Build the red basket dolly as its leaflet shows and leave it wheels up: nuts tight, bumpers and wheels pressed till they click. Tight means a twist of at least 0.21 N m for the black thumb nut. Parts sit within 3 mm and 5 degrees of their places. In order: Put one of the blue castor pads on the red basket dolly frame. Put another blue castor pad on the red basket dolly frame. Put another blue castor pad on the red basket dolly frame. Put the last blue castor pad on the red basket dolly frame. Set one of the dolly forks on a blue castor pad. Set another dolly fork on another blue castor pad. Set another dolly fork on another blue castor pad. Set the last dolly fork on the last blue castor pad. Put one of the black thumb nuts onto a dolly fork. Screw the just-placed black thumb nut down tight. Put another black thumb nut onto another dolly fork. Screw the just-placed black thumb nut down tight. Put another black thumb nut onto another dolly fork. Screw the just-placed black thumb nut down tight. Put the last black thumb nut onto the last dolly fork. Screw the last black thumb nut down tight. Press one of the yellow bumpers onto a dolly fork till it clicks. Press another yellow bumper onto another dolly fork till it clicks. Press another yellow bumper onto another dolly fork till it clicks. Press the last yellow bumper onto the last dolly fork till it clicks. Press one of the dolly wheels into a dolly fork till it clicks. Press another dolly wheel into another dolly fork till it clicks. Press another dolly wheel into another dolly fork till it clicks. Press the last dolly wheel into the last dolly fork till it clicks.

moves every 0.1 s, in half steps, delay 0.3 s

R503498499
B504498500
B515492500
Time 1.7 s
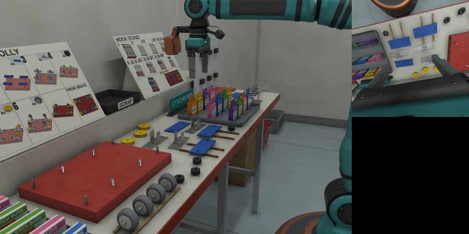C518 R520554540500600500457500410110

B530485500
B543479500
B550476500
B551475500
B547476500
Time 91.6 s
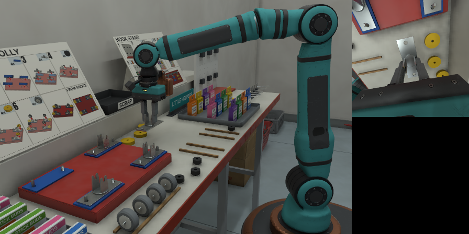C518 R475592524500600500411500546029

R420466399
R415476395
R413484394
R414488392
R414490392
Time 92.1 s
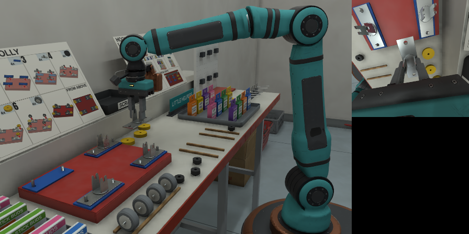C518 R462584509500600500411500546029

R412490392
R412490392
R414490392
R414490392
R414490392
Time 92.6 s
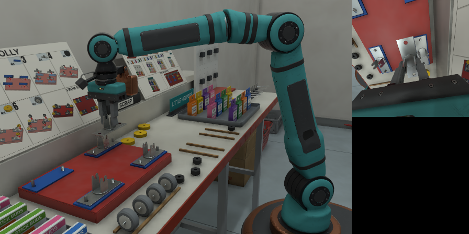C518 R443582485500600500411500546029

R414496392
R416506393
R424532405499502502500
R435558419
R456568446
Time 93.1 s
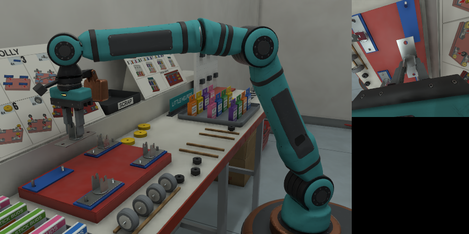C518 R422581459500600500411500546029

R478562471
R495536491
hold
R504500502
hold
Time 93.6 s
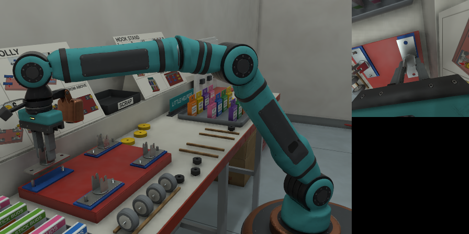C518 R412594447500600500411500547029

hold
R502498501500498500500
R501500503498498499500
R501506503
R502514501
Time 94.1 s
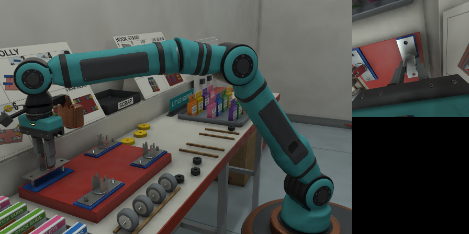C518 R412595447500600500411500547029

R502520501
R503524499
R502522501
R504516502
R502508501
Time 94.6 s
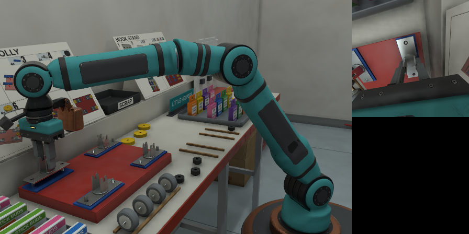C518 R412599447500600499411500546029

hold
hold
R502500501500500500515
hold
hold
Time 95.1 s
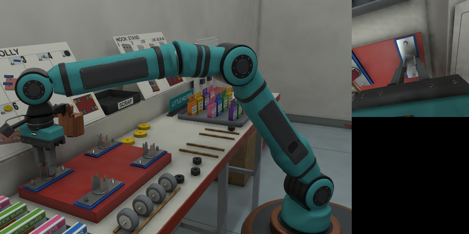C518 R412601447500600500411500546029

hold
R504480502
R502456501
R505428502499492502500
R510410507499476502500
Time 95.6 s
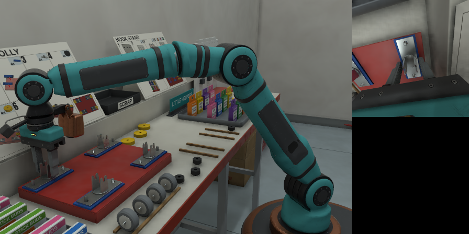C518 R412601447500600500411500546044

R520408513500462500500
R532418523500454500500
R545436533500452500500
R556450542500452500500
R567462551500452500500
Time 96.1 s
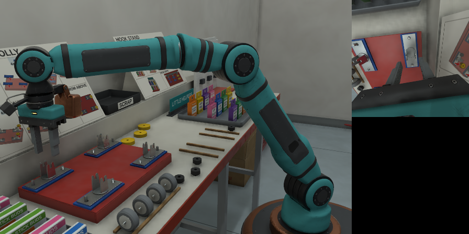C518 R414585449500600500404500529044

R575476557500452500500
R583486565500452500500
R589492570500452500500
R593496572500452500500
R596498570502452501500
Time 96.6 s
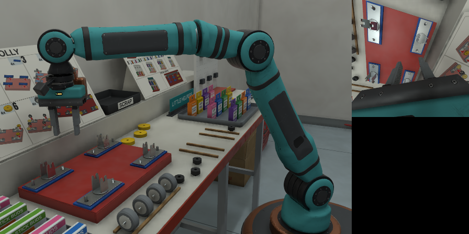C518 R428578460500600499400500492044

R595500572502452501500
R595500572502452501500
R595500572500452500500
R595500572500452500500
R595500572500452500500
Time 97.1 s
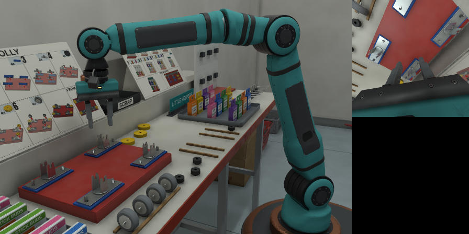C518 R448578476500600499410500457044

R595500572500452500500
R595500572502452501500
R595500572502452501500
R595500572502452501500
R595500572500452500500
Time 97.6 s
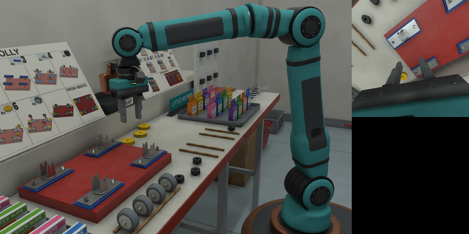C518 R468579491500600499431499427044

R595500572500452500500
R595500572501452498500
R595500572503452499500
R593500572502452501500
R593500572500452500500
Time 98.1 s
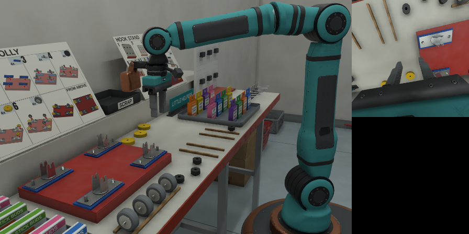C518 R490580508500600499466499406044

R595500572500452500500
R595500572501452498500
R595500572502452501500
R593500572502452501500
R593502572500452500500
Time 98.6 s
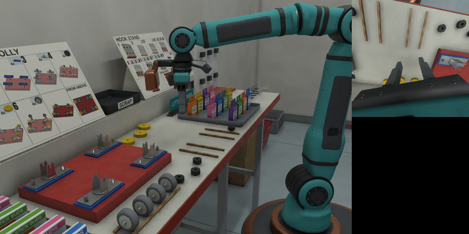C518 R510580524500600499502499400044

R593502572501452498500
R593502572501452498500
R592504569503452499500
R588508567502452501500
R582514562502452501500
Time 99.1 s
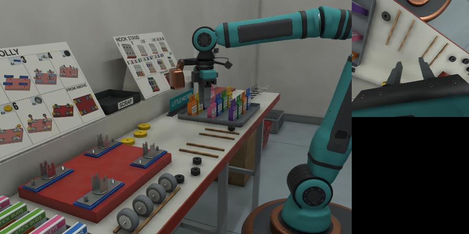C518 R528581538500600499534499406044

R575522557500452500500
R569534552501452498500
R561544546503452499500
R549556537503452499500
R538566528503454499500
